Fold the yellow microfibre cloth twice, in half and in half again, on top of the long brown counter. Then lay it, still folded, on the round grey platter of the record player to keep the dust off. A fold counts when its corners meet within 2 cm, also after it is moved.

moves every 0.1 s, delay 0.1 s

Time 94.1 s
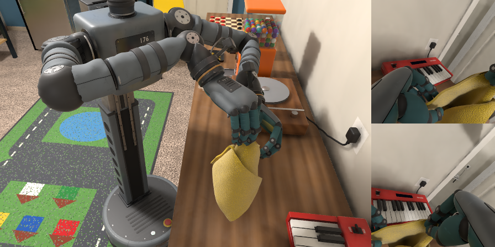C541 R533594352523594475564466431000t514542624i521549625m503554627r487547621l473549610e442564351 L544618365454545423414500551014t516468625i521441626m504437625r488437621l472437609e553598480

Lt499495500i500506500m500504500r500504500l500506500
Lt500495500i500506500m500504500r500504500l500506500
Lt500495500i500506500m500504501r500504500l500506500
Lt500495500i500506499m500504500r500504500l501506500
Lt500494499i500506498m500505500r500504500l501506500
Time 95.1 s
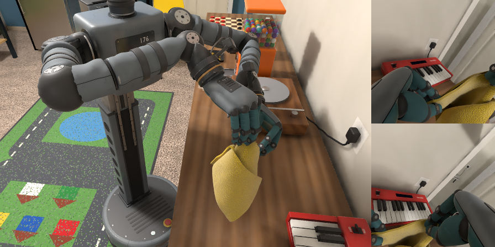C541 R533594352523594475564466431000t514542624i521549625m503554627r487547621l473549610e442564351 L544618365454545423414500551000t515463626i522448626m504449626r488449621l473451610e553598480

Lt501486496i499507497m500502498r500504500
Lt502476491i499513495m500504496
Lt504468486i498517493m500507495
hold
Lm501508496
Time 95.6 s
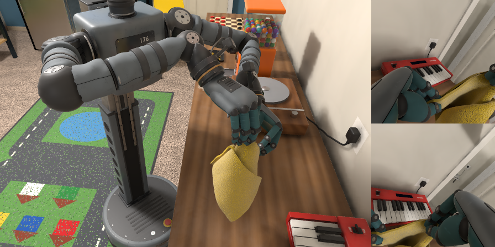C541 R533594352523594475564466431000t514542624i521549625m503554627r487547621l473549610e442564351 L544618365454545423414500551000t515460625i523449626m504449626r488453621l473451610e553598480

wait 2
Rt500494500i499503501m501504500r500504500l500503500 Lm501508496
Rt499489502l498506502
Rt498486502i499503501l498506502
Rt497485502i499505501m501504500r500504500l498506502
Rt497485501m501504500l498507501
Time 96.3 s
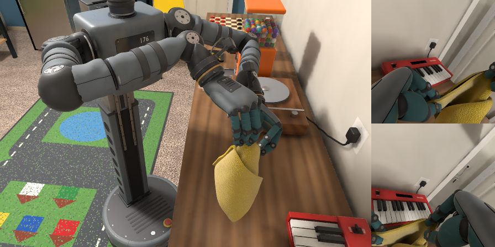C541 R533594352523594475564466431012t513529626i520553626m504559628r487551621l471556612e442564351 L544618365454545423414500551000t515460625i523449626m504449626r488453621l473451610e553598480

Rt497485501i499504501m501504500r501504500l499507501
Rt497485500m500504500r501505501l499507501
Rt498485499m500504500r501505501l499507500
Rt498486499i500504501m500504500r501506501l499507500
Rt498487498i500504501m501504499r501505501l500507500
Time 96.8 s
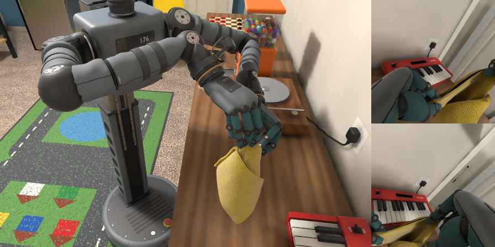C541 R533594352523594475564466431041t509506626i520558628m504566628r488558622l469567613e442564351 L544618365454545423414500551000t515460625i523449626m504449626r488453621l473451610e553598480

Rt498489498i500504501m501504499r501506501l500507500
Ri500504501m500504499r500506501l500507499
Ri500505501m500504499r500505501l500507499
Ri500505501m500504499r500505501l501507499
Rm500504499r500505500l501507499
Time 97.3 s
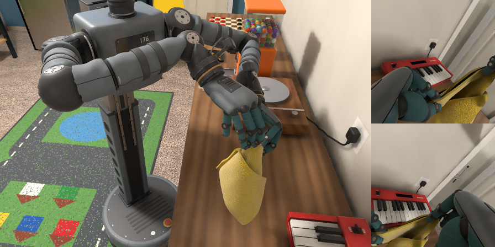C541 R533594352523594475564466431058t507495624i520563629m504573627r489567624l469578612e442564351 L544618365454545423414500551000t515460625i523449626m504449626r488453621l473451610e553598480

Ri500505501m500504499r500505500l501507499
Rm500504499r500505500l501507498
Ri500505501m500504499r499506500l501507498
Ri500507501m500503499r499506500l502507498
Rr499506500l502505498
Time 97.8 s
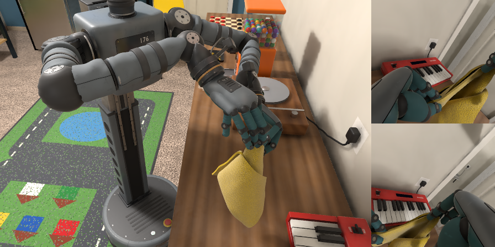C541 R533594352523594475564466431064t507495624i520568629m504580626r488576624l471590609e442564351 L544618365454545423414500551000t515460625i523449626m504449626r488453621l473451610e553598480

Rr500506500l502505498
Ri500507500r500506500
Ri500508500r500506500l500503499
Ri500508500r500505499l500502499
Ri500508500r500505499
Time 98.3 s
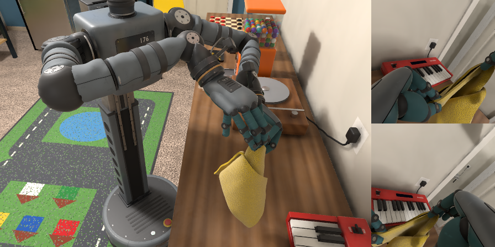C541 R533594352523594475564466431068t507495624i521574629m503582625r488584623l473593608e442564351 L544617365454545423414500551000t515460625i523449626m504449626r488453621l473451610e553598480

Ri500508500r500505499
Ri500508500r500506499
Ri500508500r499506499l499503499
Ri499508500
Ri499508500
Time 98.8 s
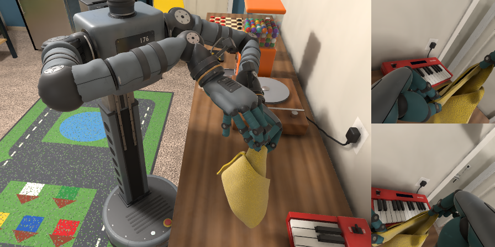C541 R533594352523594476564466431070t507495624i521578629m503583626r487593622l473594607e442564351 L544617365454545423414500551000t515460625i523449626m504449626r488453621l473451610e553598480

Ri499508500r500501500
Ri500506500
hold
Ri500508500
Ri499504500
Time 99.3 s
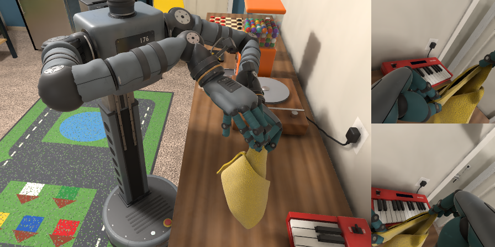C541 R533594352523594475564466431072t507495624i521581629m503583626r487594622l472595607e442564351 L544618365454545423414500551000t515460625i523449626m504449626r488453621l473451610e553598480

Ri499505500
Ri499507499
Ri499506500
Ri500508499
Ri500508499
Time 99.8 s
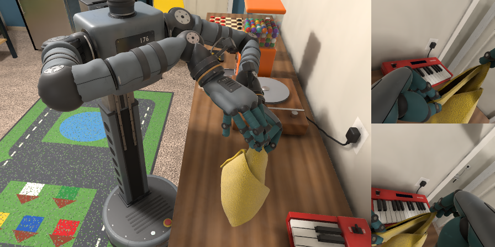C541 R533594352523594475564466431074t507495624i521588629m504581625r487594622l472595607e442564351 L544618365454545423414500551000t515460625i523449626m504449626r488453621l473451610e553598480

Ri500504499
hold
Ri500506499
Ri500508498
Ri500503499m500496500r500496500l500497501
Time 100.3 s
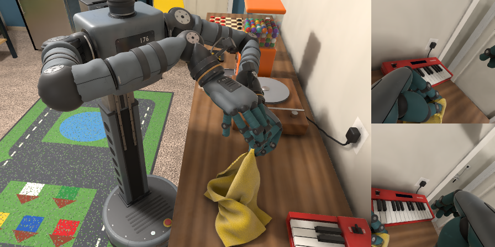C541 R532594352523594475564466431078t507495624i521596627m504581625r487594622l472595607e442564351 L544618365454545423414500551000t515460625i523449626m504449626r488453621l473451610e553598480

Ri501508498m500497501r500492500l497500500
Ri502507498m500497501l497500500
Rm500496501r500492500l499499500
Ri501503499m500495500r500494500l501497501
Ri500503499m500495500l501497501
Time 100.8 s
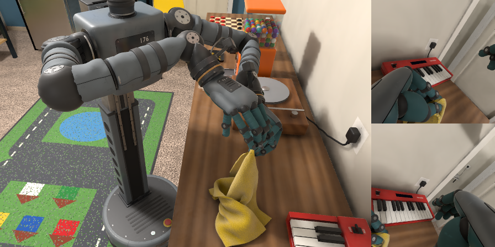C541 R533594352523594475564466431078t507495624i522602626m504575626r487583622l470592608e442564351 L544618365454545423414500551000t515460625i523449626m504449626r488453621l473451610e553598480

Rm500495500l501497501
Ri500503499m500495500
Rm500494499
Rm500495499l500499500
Ri500503499
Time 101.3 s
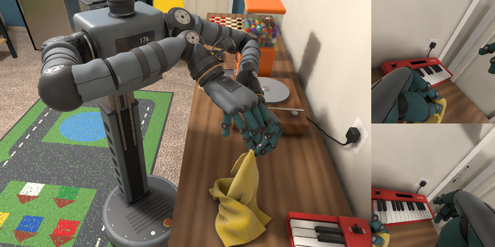C541 R533594352523594475564466431076t507495624i522606624m504566626r487581622l471589609e442564351 L544618365454545423414500551000t515460625i523449626m504449626r488453621l473451610e553598480

Ri500503499l500499500
Ri500503499l500498500
Ri500503499
Ri500503499l501498500
Rt508500501i499495502m500509501r500504500l501500500
R495500500t508505500i498488503m500519500 L498497503501501499500
R491500498501500500500t507510500i499484503 L500492507502501498500
R486501497503500499500t502510500i499488501 L503485511504502496500
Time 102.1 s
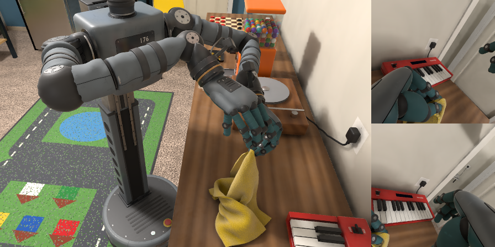C541 R532594352523594475564466431077t514498625i521602625m504578626r487584622l472587609e440564350 L545616365454546424415501552000t515460625i523449626m504449626r488453621l473451610e554596482

R483502496504499499500t501509500i500489500 L504480514507503495500
R481504496506499499500t500504500i500490500 L504473516508503492500
R479505496507499498500t500503500i500496500 L504467517510504490500
R480506497508499497500i500496500 L502465515511505489500
R482508498509499497500t500503500i500499500m500499500 L499465513510505488500
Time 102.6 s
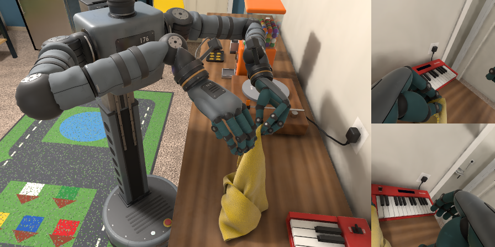C541 R523596350526595485564471429062t515508625i521587626m504584625r487585622l472587609e429568346 L549603374458563435418505557000t515460625i523449626m504449626r488453621l473451610e555583486

R484509500510499496500t500500499i500499500m501500500 L498465512510505487500
R484511501511499495500t500502500i500499500m500499500 L497465511509505487500
R485512502512500494500t500499500m500501500 L496465509509504487500t503471487
R486513503512500494500 L495465508509504487500
R488514504513500493500 L495466507508503487500
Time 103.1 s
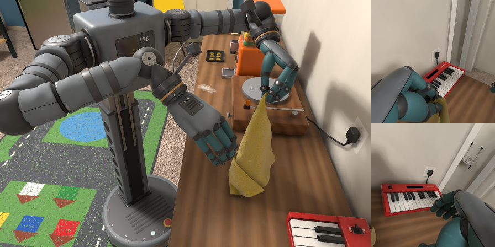C541 R516601351535593505563480425060t515510624i521585626m504584625r487585622l472587609e416575344 L549584381472582450425513565000t515460625i523449626m504449626r488453621l473451610e556574480

R489516505514501492500e487516501 L495467507507503487500e500481485
R489517505514501491500e487515501 L494469506506502488500
R490517506514501491500 L494472504504501490500
R492517507514502492500 L495475503503501492500
R493516507513502492500 L496478502503500493500
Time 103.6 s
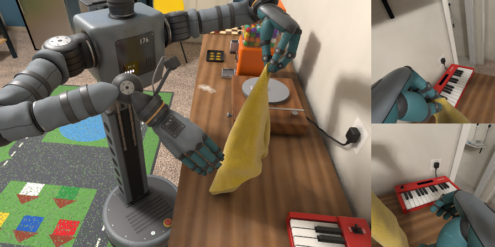C541 R511610355551581529559492419061t515509624i521585626m504585625r487585622l472587609e404584346 L548566384490592461432522570000t515459625i523449626m504449626r488453621l473451610e556564473

R494515507511502492500 L497482501502500494500
R495514505509502493500 L496485501501500495500
R496512505508502494500 L497489501501500497500
R497509504507502495500 L497492500501500498500
R497507503505501496500 L498494500
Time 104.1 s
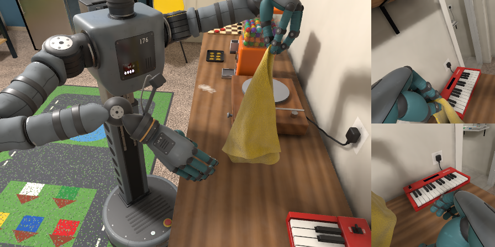C541 R510616359561568540555499417061t515509624i521585626m504585625r487585622l472587609e398591348 L548559385497593464434525571000t515459625i523449626m504449626r488453621l473451610e554559469

R497505503503501497500 L498496500500500499500
L497498500
R498501501501500499500 L497499500
R498501500
hold
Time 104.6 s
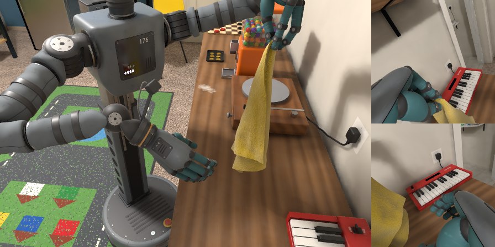C541 R510618360564564542555500416061t515509624i521585626m504585625r487585622l472587609e397593349 L548557385498593464434526571000t515459625i523449626m504449626r488453621l473451610e554558468

hold
hold
hold
hold
hold
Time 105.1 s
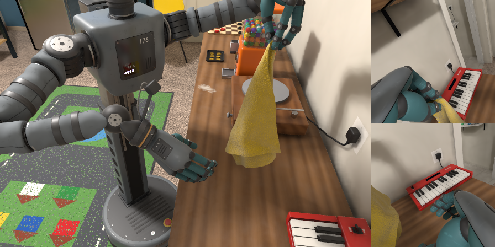C541 R510618360564564542555500416061t515509624i521585626m504585625r487585622l472587609e397593349 L548557385498593464434526571000t515459625i523449626m504449626r488453621l473451610e554558468

hold
hold
hold
hold
hold
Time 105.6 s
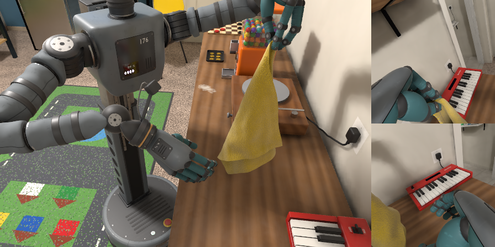C541 R510618360564564542555500416061t515509624i521585626m504585625r487585622l472587609e397592349 L548557385498593464434526571000t515459625i523449626m504449626r488453621l473451610e554558468

hold
hold
hold
hold
hold
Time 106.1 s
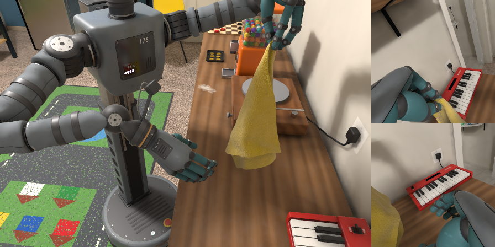C541 R510618360564564542555500416061t515509624i521585626m504585625r487585622l472587609e397592349 L548557385498593464434526571000t515459625i523449626m504449626r488453621l473451610e554558468

hold
hold
hold
hold
hold
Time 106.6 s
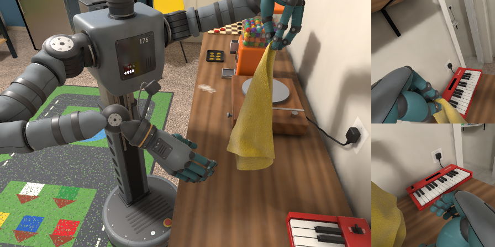C541 R510618360564564542555500416061t515509624i521585626m504585625r487585622l472587609e397592349 L548557385498593464434526571000t515459625i523449626m504449626r488453621l473451610e554558468

hold
hold
hold
hold
hold
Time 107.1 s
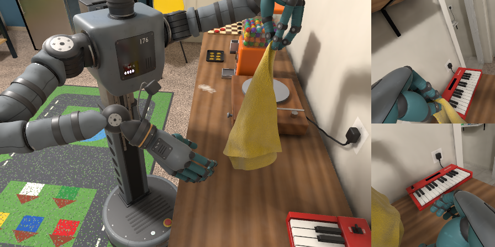C541 R510618360564564542555500416061t515509624i521585626m504585625r487585622l472587609e397592349 L548557385498593464434526571000t515459625i523449626m504449626r488453621l473451610e554558468

hold
hold
hold
hold
hold
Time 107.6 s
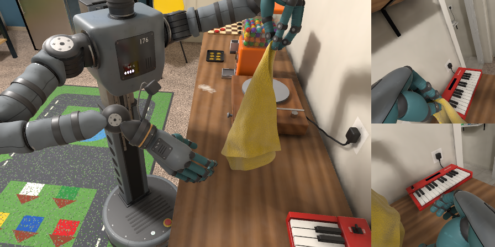C541 R510618360564564542555500416061t515509624i521585626m504585625r487585622l472587609e397592349 L548557385498593464434526571000t515459625i523449626m504449626r488453621l473451610e554558468

hold
hold
hold
hold
hold
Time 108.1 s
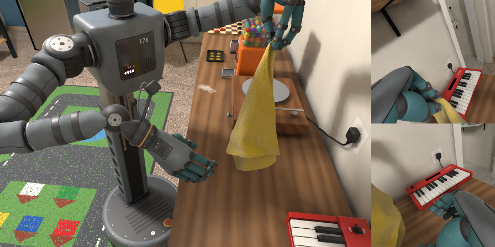C541 R510618360564564542555500416061t515509624i521585626m504585625r487585622l472587609e397592349 L548557385498593464434526571000t515459625i523449626m504449626r488453621l473451610e554558468

hold
hold
hold
hold
hold
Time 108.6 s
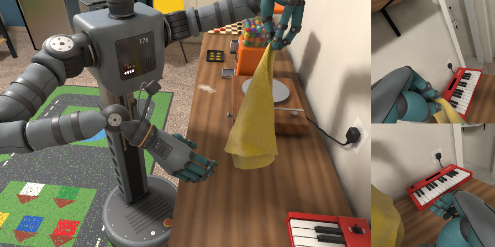C541 R510618360564564542555500416061t515509624i521585626m504585625r487585622l472587609e397592349 L548557385498593464434526571000t515459625i523449626m504449626r488453621l473451610e554558468

hold
hold
hold
hold
hold
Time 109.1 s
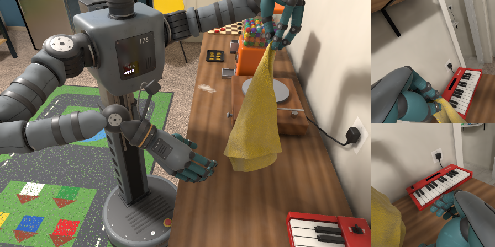C541 R510618360564564542555500416061t515509624i521585626m504585625r487585622l472587609e397592349 L548557385498593464434526571000t515459625i523449626m504449626r488453621l473451610e554558468

hold
hold
hold
hold
hold
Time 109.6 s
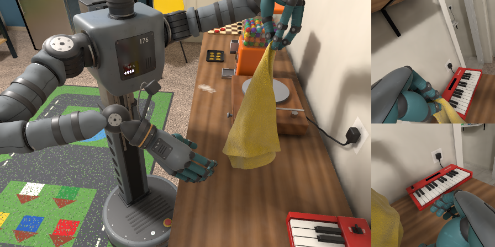C541 R510618360564564542555500416061t515509624i521585626m504585625r487585622l472587609e397592349 L548557385498593464434526571000t515459625i523449626m504449626r488453621l473451610e554558468

hold
hold
hold
hold
hold
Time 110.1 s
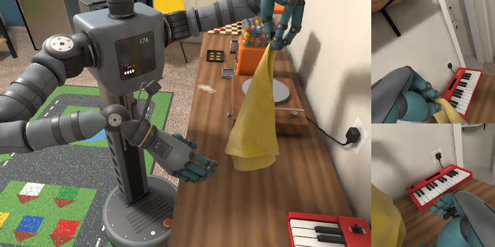C541 R510618360564564542555500416061t515509624i521585626m504585625r487585622l472587609e397592349 L548557385498593464434526571000t515459625i523449626m504449626r488453621l473451610e554558468

hold
hold
hold
hold
hold
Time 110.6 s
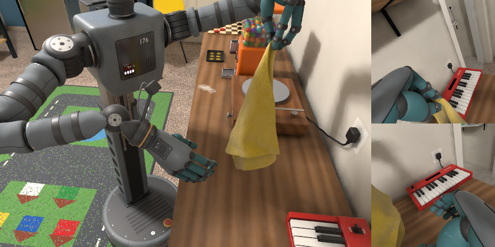C541 R510618360564564542555500416061t515509624i521585626m504585625r487585622l472587609e397592349 L548557385498593464434526571000t515459625i523449626m504449626r488453621l473451610e554558468

hold
hold
hold
hold
hold
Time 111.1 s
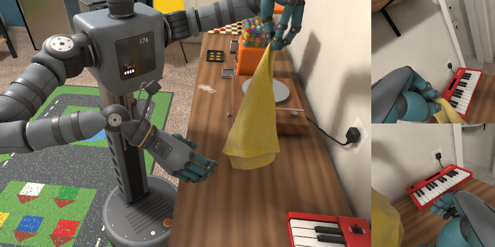C541 R510618360564564542555500416061t515509624i521585626m504585625r487585622l472587609e397592349 L548557385498593464434526571000t515459625i523449626m504449626r488453621l473451610e554558468

hold
hold
hold
hold
hold
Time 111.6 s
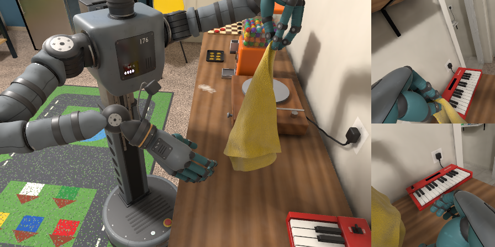C541 R510618360564564542555500416061t515509624i521585626m504585625r487585622l472587609e397592349 L548557385498593464434526571000t515459625i523449626m504449626r488453621l473451610e554558468

hold
hold
hold
hold
hold
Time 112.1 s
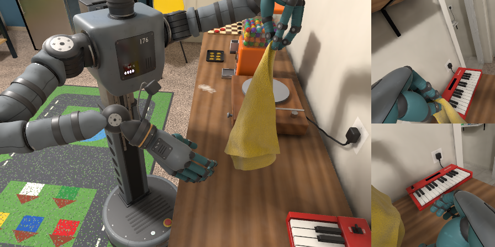C541 R510618360564564542555500416061t515509624i521585626m504585625r487585622l472587609e397592349 L548557385498593464434526571000t515459625i523449626m504449626r488453621l473451610e554558468

hold
hold
hold
R497500499500499499500t500505500i500496500m500495500r500495500l500494500 L497499501500502500500
R497500498501497499500 L496498501500505500500
R497501497502496498500i500496500m500495500r500495500l500494500 L496498501500507500500
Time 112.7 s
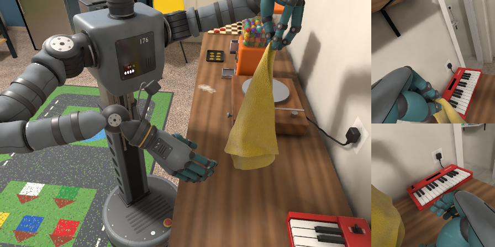C541 R510618359564564543556500417057t515511624i521583626m504582625r487583622l472583609e396592349 L548557385498593464436526572000t515459625i523449626m504449626r488453621l473451610e554559469

R497500496502495497500t500504500i500495500m500496500r500496500 L496498501500509500500
R497501495502493497500i500498500m500499500 L495497501500512500500
R497501494503491496500t500509499i500496499m500498499 L495497501500515500500e503508506
R497500494504491496500t500501500i500499500m500499500 L495497501499516500500e502506505
R498500494504491496500t500506499i500495499m500497499 L494497501499517500500
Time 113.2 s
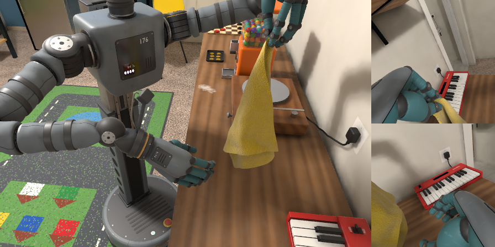C541 R509617357561558554566500425043t515519624i521577625m504578625r487578622l472579609e394589349 L546556386489593466453526585000t515459625i523449626m504449626r488453621l473451610e555561471

R499500494504490496500t500497500i500500501m500499500 L493497501500518500500
R500500495504490496500i500501500 L493497501500518500500
R501500496504490496500 L493497501500517500500
R501501497505490496500 L493497501500517500500
R501501498505490496500 L493498501500517500500
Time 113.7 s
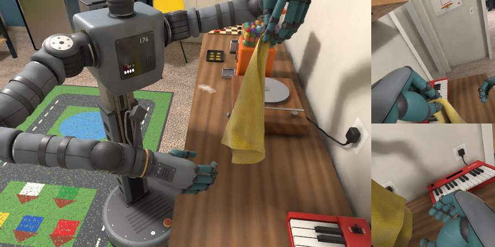C541 R510617354554549569579501438045t515517624i521577625m504576625r487578622l472579609e397594349 L544554386479593471484526595000t515459625i523449626m504449626r488453621l473451610e556563469

R502500498505490496500 L493499501500517500500
R503500498505490496500 L493499501500518500500
R503501499505490496500 L493498501500518500500
R503501499505490497500 L493499501500517500500
R504501499505490498500 L492500501500517500500
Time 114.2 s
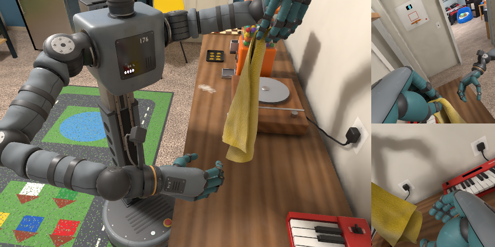C541 R512617353542538583589500455045t515517624i521577625m504576625r487577622l472579609e407602349 L541553387470593479516526595000t516459625i523449626m504449626r488453621l473451610e555563462

R505501500505490498500 L492500501500518499500
R505501501505491498500 L492499501500517499500
R505500501505492498500 L492499501500516500500
R504500501505492498500 L492500501500515500500
R503501502504493499500 L493500501500513500500
